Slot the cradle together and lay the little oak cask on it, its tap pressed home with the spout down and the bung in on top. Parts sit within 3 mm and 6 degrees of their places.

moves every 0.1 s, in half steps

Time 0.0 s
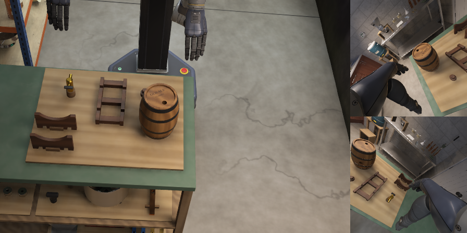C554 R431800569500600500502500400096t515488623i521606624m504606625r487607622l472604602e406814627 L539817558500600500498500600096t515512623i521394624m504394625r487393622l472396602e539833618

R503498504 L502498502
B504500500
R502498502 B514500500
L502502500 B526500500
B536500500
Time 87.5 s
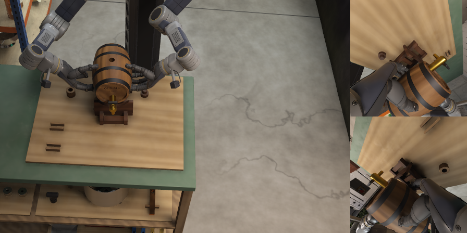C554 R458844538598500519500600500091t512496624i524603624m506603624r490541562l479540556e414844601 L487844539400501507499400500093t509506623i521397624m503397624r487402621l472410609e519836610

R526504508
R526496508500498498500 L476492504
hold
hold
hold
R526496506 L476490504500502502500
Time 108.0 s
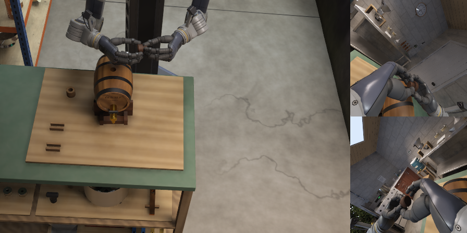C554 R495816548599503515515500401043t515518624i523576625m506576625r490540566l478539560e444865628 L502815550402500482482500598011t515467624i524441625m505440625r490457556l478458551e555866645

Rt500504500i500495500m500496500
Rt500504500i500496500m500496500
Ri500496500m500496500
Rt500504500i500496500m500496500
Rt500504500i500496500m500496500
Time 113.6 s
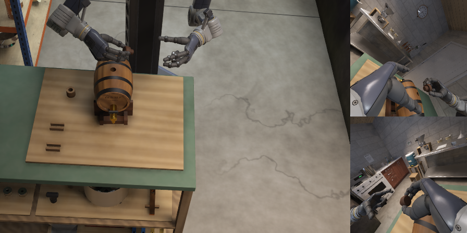C554 R483816545586547518523495403023t515527624i524567625m506565625r490543556l478542550e416850613 L518821553402500482482500598096t515512623i524398626m506394625r490460566l479461560e559866653

R492494496490496528500e458458470 L522524508
R494496498490494528500e464458470 L520520506
R494496498492494528500 L516516504
R494496498492496528500 L512514504
R496496498490496528500 L510512504
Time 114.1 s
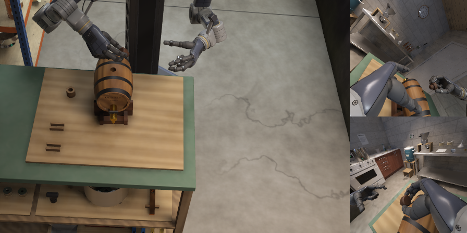C554 R480815543569570517529494405023t515527624i524567625m506565625r490543556l478542550e406838605 L523826554402500482482500598096t515512623i524398626m506394625r490460566l479461560e560866657

R496496498490494528500 L508508504
R496496498490494528500
R496496498490496528500
R496496498490496528500
R496496498490496528500
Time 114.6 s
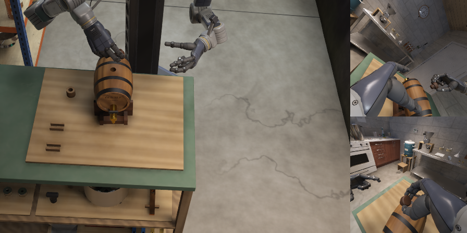C554 R477815542547587513536495407023t515527624i524567625m506565625r490543556l478542550e401827598 L524827554402500482482500598096t515512623i524398626m506394625r490460566l479461560e561866657

R496498498492494528500e486450476
R496498498492494528500
R496500498490496528500
R498504498490496528500
R498508498490494528500
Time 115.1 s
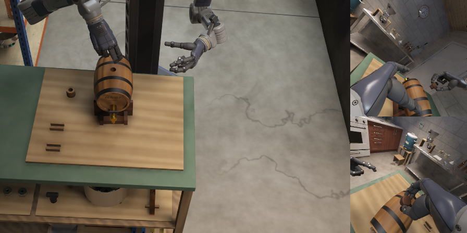C554 R475816540521598507541497409023t515527624i524567625m506565625r490543556l478542550e399815591 L524827554402500482482500598096t515512623i524398626m506394625r490460566l479461560e561866657

R498510498490494528500
R498516500492496524500
R498522502494498520500t504528490i497483494m499489496
R500522502496498512500
R500520502498498506500
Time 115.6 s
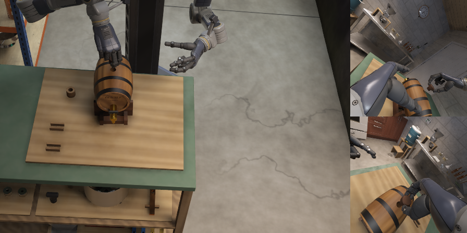C554 R473822539501600501545501411023t515527624i523567625m505564625r490543556l478542550e399810589 L524827554402500482482500598096t515512623i524398626m506394625r490460566l479461560e561866657

R500516504
R500510504
hold
R502500502
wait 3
R500500504
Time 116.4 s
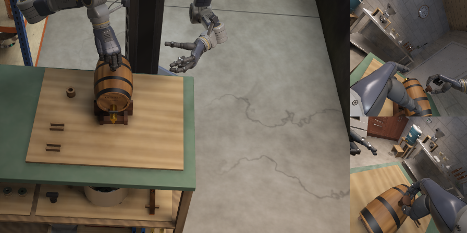C554 R473824540500600501545501411023t516527624i523567625m505564625r490543556l478542550e399812590 L524827554402500482482500598096t515512623i524398626m506394625r490460566l479461560e561866657

R500502504
R500504504498500498500e496500508
R502504504
R500504504498500500500
R502504504498500500500
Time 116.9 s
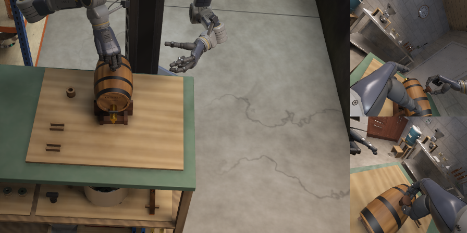C554 R473826540501600500545500411023t516527624i523567625m505564625r490543556l478542550e398813591 L524827554402500482482500598096t515512623i524398626m506394625r490460566l479461560e561866657

R502504502
R502504502
R500504502t502528490m501490496
R500504502
R502506502
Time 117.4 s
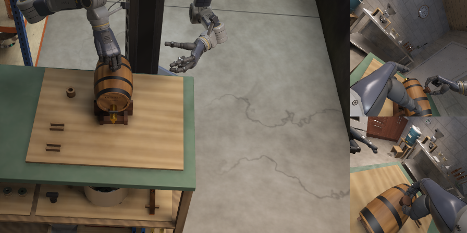C554 R473827540501600499545499411023t515527624i523567625m506565625r490543556l478542550e398814592 L524827554402500482482500598096t515512623i524398626m506394625r490460566l479461560e561866657

R502506504
R500504504
R500504502
R502504502
R502504502
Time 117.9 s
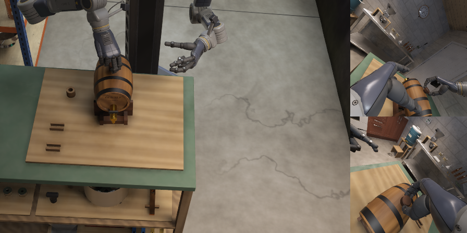C554 R473829540501600499545499411023t515527624i523567625m506565625r490543556l478542550e398816593 L524827554402500482482500598096t515512623i524398626m506394625r490460566l479461560e561866657

R500504502
R500504502
R502504502
R502504502
R502504502
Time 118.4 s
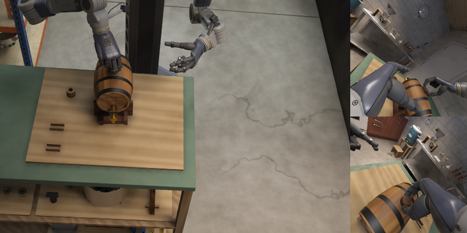C554 R473831540501600499545499411023t515527624i523567625m506565625r490543556l478542550e398817593 L524827554402500482482500598096t515512623i524398626m506394625r490460566l479461560e561866657

R502504502
R502504502
hold
R502498502
hold
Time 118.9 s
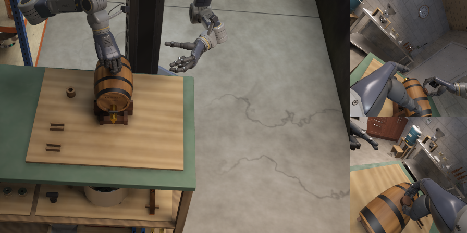C554 R473831540501600499545499411023t515527624i523566625m506565625r490543556l478542550e398817593 L524827554402500482482500598096t515512623i524398626m506394625r490460566l479461560e561866657

hold
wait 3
R500500504
R500504504
R502510502
R502514502
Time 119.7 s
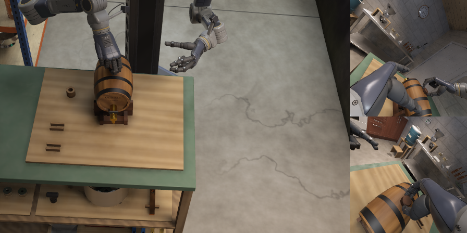C554 R473831540501600499545498411023t514527624i523566625m506565625r490543556l478542550e398818594 L524827554402500482482501598096t515512623i524398626m506394625r490460566l479461560e561866657

R500516502
R500516502t505528490
Rt504529489i498486496m499488495
R500518502
hold
hold
hold
R502518502
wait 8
R500520502
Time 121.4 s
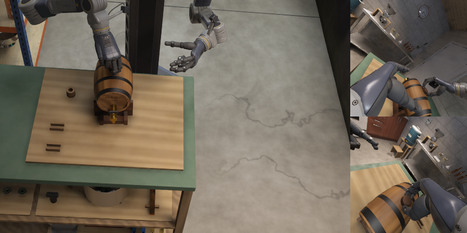C554 R473832540501600499545498411023t514527624i523567625m505565624r490543556l478542550e399818594 L524827555402500482482501598096t515512623i524398626m506394625r490460566l479461560e560866657

R500524502
R502526502
R502528502
R500530500
hold
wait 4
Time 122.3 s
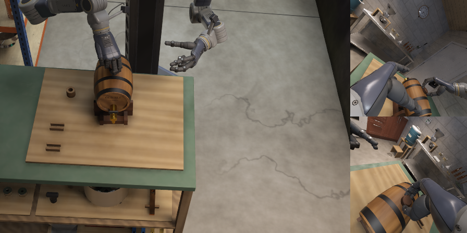C554 R473832540501600499545498411023t514528623i523567625m505565624r490543556l478542550e399818594 L524827555402500482482501598096t515512623i524398626m506394625r490460566l479461560e560866657

hold
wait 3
R500512498
R502522500
R502522502
R500520504
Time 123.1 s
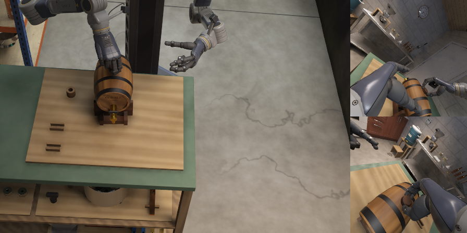C554 R473832540501600499545498411023t514528623i524567625m505565624r490543556l478542550e399818594 L524827555402500482482501598096t515512623i524398626m506394625r490460566l479461560e560866657

R500516500500500500500
R500514500
R500512500
R500510502
hold
R502508502
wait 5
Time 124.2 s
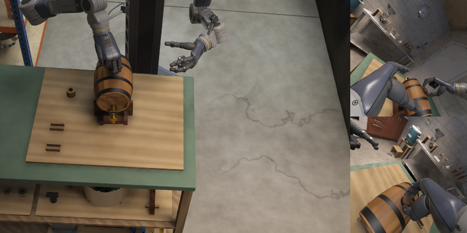C554 R473832540501600499545498411023t514528623i524567625m505565624r490543556l478542550e399818594 L524827554402500482482500598096t515512623i524398626m506394625r490460566l479461560e560866657

R500506502
R500502502
R500500502
R502498504
R502496502
R502496502
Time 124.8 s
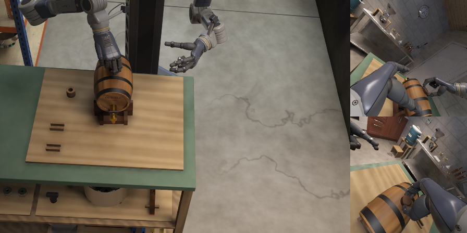C554 R473831540501600499545499411023t515528623i524567625m505565624r490543556l478542550e399818593 L524827554402500482482500598096t515512623i524398626m506394625r490460566l479461560e560866657

R500494502
R502494502
R502496502
hold
R500498502
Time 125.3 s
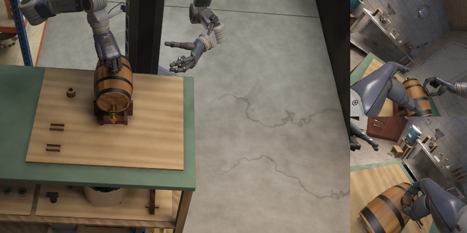C554 R473830540501600499545499411023t515528623i524567625m505565624r490543556l478542550e399818593 L524827554402500482482500598096t515512623i524398626m506394625r490460566l479461560e561866657

hold
hold
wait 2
R502496500500498500500
R502492500500496500500
R500488502500494500500
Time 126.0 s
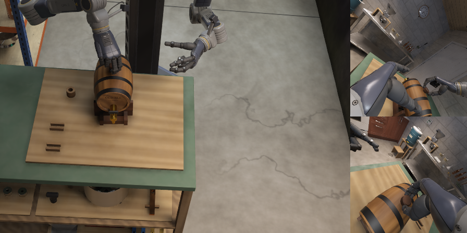C554 R473829540501600499547499412023t515528623i524567625m505565625r490543556l478542550e399817593 L524827554402500482482500598096t515512623i524398626m506394625r490460566l479461560e561866657

R502484502500492500500
R502484502500488500500t502528490
R502486502498484500500
R500490502498476500500
R500492504500470500500e496500506
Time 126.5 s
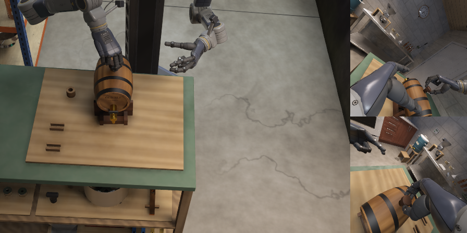C554 R473826540501600499561499421023t514528623i524567625m505565625r490543556l478542550e398816593 L524827554402500482482500598096t515512623i524398626m506394625r490460566l479461560e561866657

R500494504500468500500e498500504
R500496502500468500500
R502498502500466500500
R502498502500466500500
R502498502500468500500
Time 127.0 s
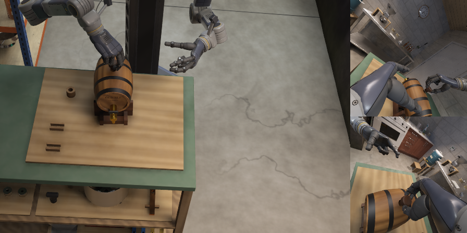C554 R473825540501600499583499444023t514528623i524567625m505565625r490543556l478542550e399817593 L524827554402500482482500598096t515512623i524398626m506394625r490460566l479461560e561866657

R502498502500468500500
R500498502500466500500
R500498502500466500500e506494488
R502498502500468500500
R502498502500468500500
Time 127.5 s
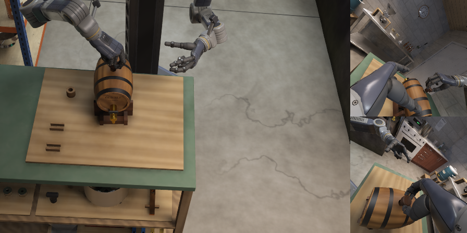C554 R473825540502600500596498473023t514528623i524567625m505565625r490543556l478542550e401817590 L524827554402500482482500598096t515512623i524398626m506394625r490460566l479461560e561866657

R502498502500472500500
R500498502500478500500
R500496502500482500500
R500496502500488500500
hold
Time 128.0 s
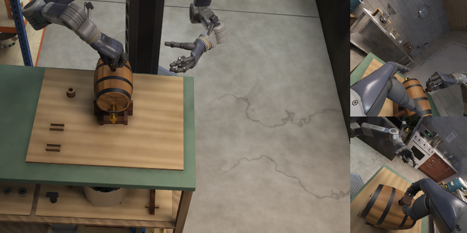C554 R473825540502600500599498490023t514528623i524567625m505565625r490543556l478542550e403816586 L524827554402500482482500598096t515512623i524398626m506394625r490460566l479461560e561866657

R502500502500498500500
hold
hold
R502498504
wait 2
R502502502
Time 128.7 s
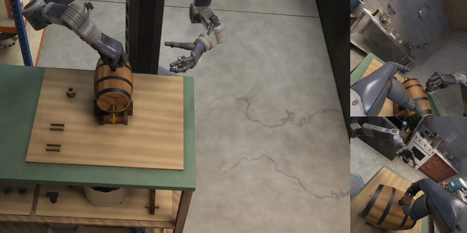C554 R473825540502600500600498491023t514528623i524567625m505565625r490543556l478542550e403816586 L524827554402500482482500598096t515512623i524398626m506394625r490460566l479461560e561866657

R502504502
R502504504
R502504504
R502506504
R502506502
